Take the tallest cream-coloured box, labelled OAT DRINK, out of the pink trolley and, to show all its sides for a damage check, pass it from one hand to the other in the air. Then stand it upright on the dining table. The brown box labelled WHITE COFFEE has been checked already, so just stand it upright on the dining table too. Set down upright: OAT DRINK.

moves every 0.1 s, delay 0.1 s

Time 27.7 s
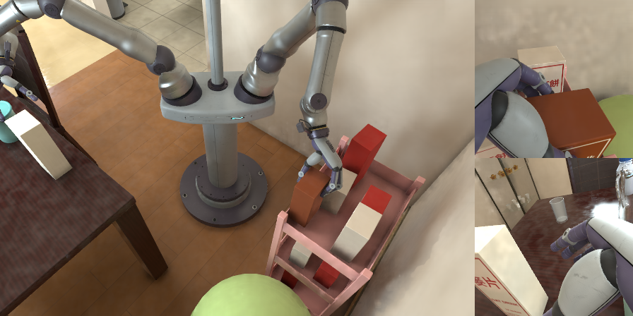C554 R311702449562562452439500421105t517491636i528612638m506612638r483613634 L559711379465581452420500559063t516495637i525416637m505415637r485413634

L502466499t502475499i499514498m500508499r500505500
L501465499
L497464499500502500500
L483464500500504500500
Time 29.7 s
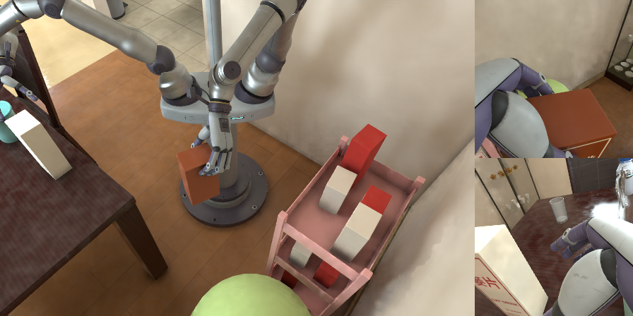C554 R311702449562562452439500421105t517491636i528612638m506612638r483613634 L475688383449581471451500587064t517495637i525416638m505415638r485414634

L446505502500508500500
L446505502500508500500t500474499r500505499
L446505501500507501500
L446505501500507501500
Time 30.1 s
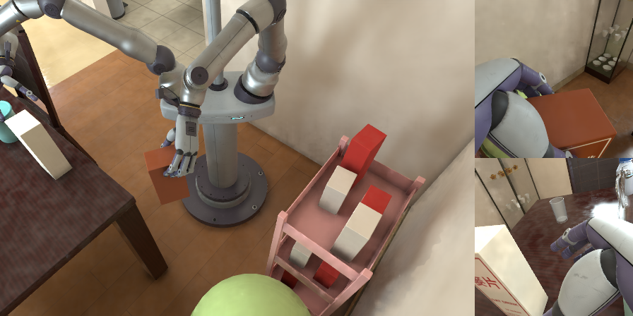C554 R311702449562562452439500421105t517491636i528612638m506612638r483613634 L448691384446581478463500593063t516495637i525416638m506415638r485414634

L446505502500508501500
L447506502499508501500
L446507501499508500500
L447506501500507500500
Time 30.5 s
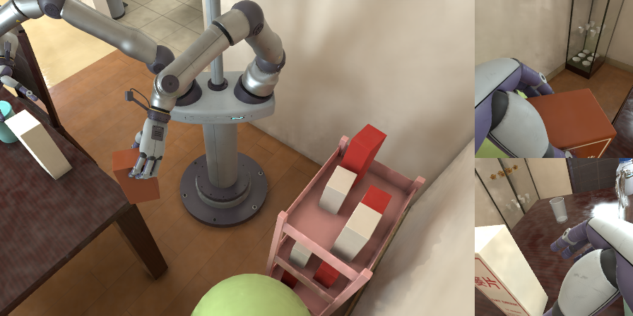C554 R311702449562562452439500421105t517491636i528612638m506612638r483613634 L423694385443581484474500596063t516495637i525416638m505415638r485414634

L446506501500507501500
L446507501500508501500
L447508500500508501500
L448509500499507501500
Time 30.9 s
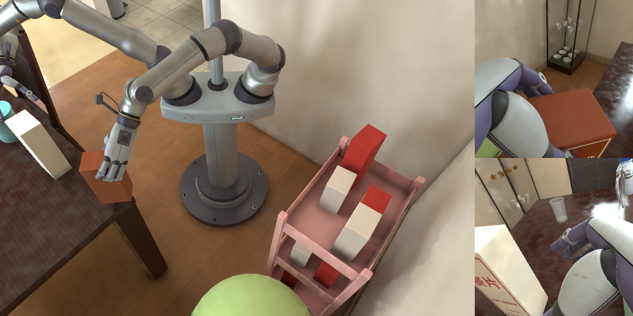C554 R311702449562562452439500421105t517491636i528612638m505612638r483613634 L399697385442581491485500599063t516495637i525416638m505415638r485414634

L450510501499507501500
L457511501499506501500
L466512499500504501500
L479512499500503501500
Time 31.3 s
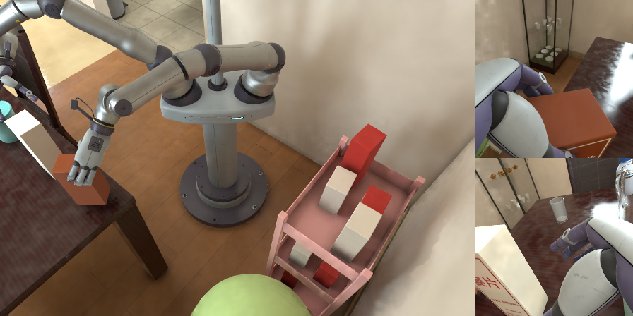C554 R311702449562562452439500421105t517491636i528612638m506612638r483613634 L379702386442581497494500600063t516495637i525416638m506415638r485414634

L491511499
L497506499
hold
hold
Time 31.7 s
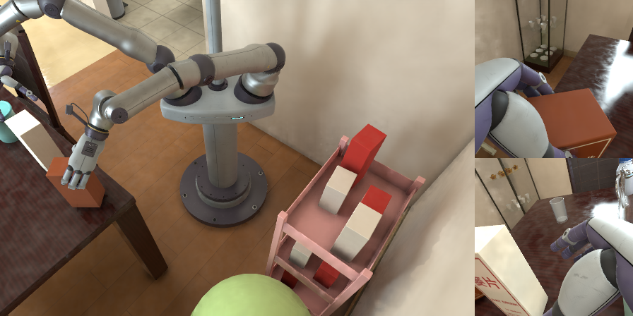C554 R311702449562562452439500421105t517491636i528612638m506612638r483613634 L375706386441581498496500600063t516495637i525416638m505415638r485414634

hold
L501501500
L500503500
L500504500
L500505500
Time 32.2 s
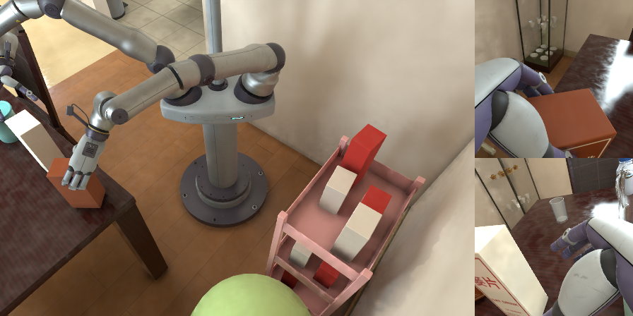C554 R311702449562562452439500421105t517491636i528612638m506612638r483613634 L375707386441581498496500600063t516495637i525416638m506415638r485414634

L500505500
L500506500
L501505500
L500499500
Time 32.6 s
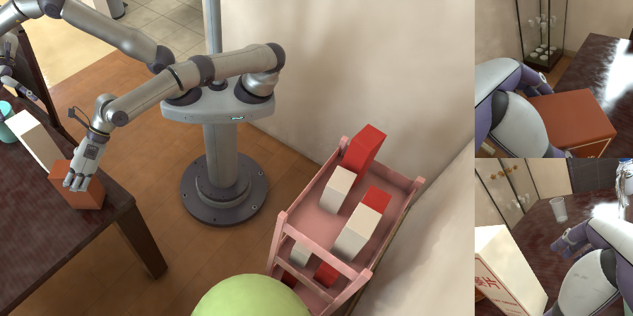C554 R311702449562562452439500421105t517491636i528612638m505612638r483613634 L375709385441581498496500600063t516495637i525416638m505415638r485414634

L500499500
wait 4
Lt501475499i500513498m500507498
L500500500t500488500i500506499m500504499r500502500
Lt500501500i500499500m500499500r500499500
hold
Lt500501500i500499500m500498500r500498500
Lt500501500i500498500m500498500r500498500
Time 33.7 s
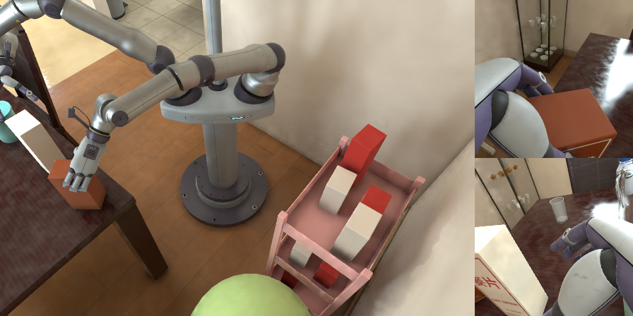C554 R311702449562562452439500421105t517491636i528612638m505612638r483613634 L375709385441581498496500600069t516498637i526414638m506412638r485412634

Lt500502500i500497500m500497500r500497500
Lt500510500i501486500m500487500r499487500
Lt501514498i502479500m500480500r498480500
Li502483501m500479500r498483500
Lt500505499r499488500
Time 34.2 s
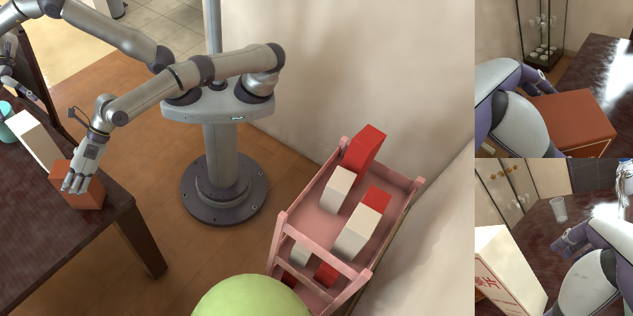C554 R311702449562562452439500421105t517491636i528612638m505612638r483613634 L375709385441581498496500600091t516507637i527400638m506400638r484400634

Li501494500
hold
L504495501
L511486501t500498501
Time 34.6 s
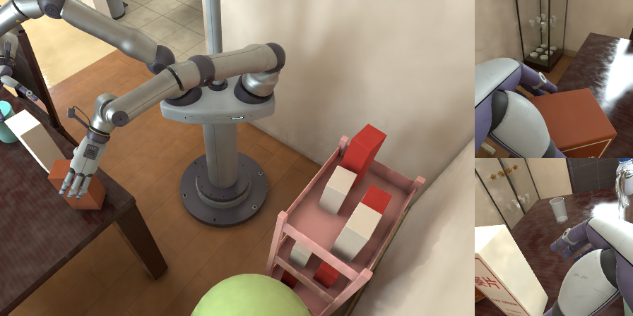C554 R311702449562562452439500421105t517491636i528612638m505612638r483613634 L375709386441581498496500600106t516513636i528388638m505387638r483388634

L518474500t500497501
L524465500500499500500
L527461500
L526462499500499500500
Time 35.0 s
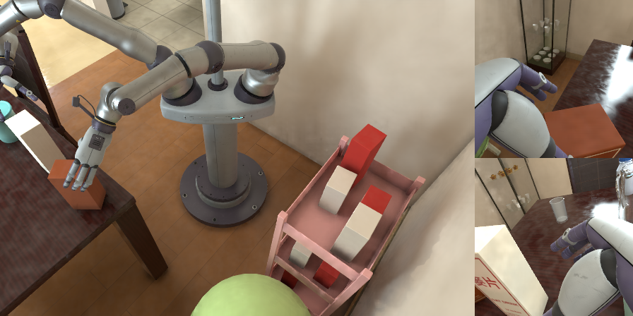C554 R311702449562562452439500421105t517491636i528612638m505612638r483613634 L383697386441580497495501600106t516510636i528388638m505387638r483388634

L521468498500498500500
L515477499
L509488500
L504495500
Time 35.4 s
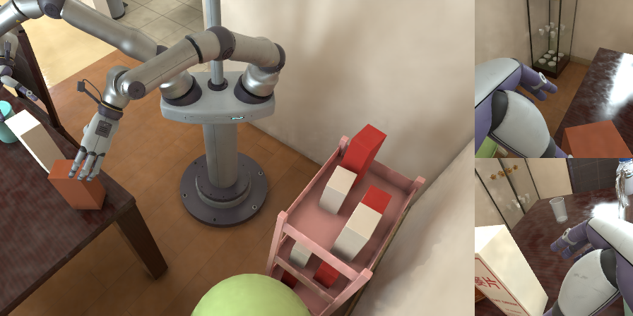C554 R311702449562562452439500421105t517491636i528612638m505612638r483613634 L392685385441580495493501600106t516510636i528388638m505387638r483388634

hold
hold
hold
hold
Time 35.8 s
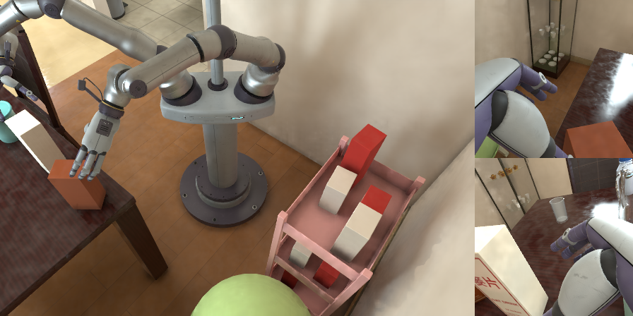C554 R311702449562562452439500421105t517491636i528612638m506612638r483613634 L392684385441581496493501600106t516510636i528388638m505387638r483388634

hold
hold
hold
hold
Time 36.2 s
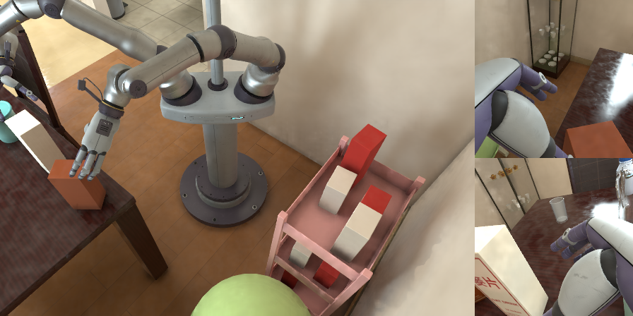C554 R311702449562562452439500421105t517491636i528612638m506612638r483613634 L392684385441581496493501600106t516510636i528388638m505387638r483388634

hold
hold
hold
hold
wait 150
done
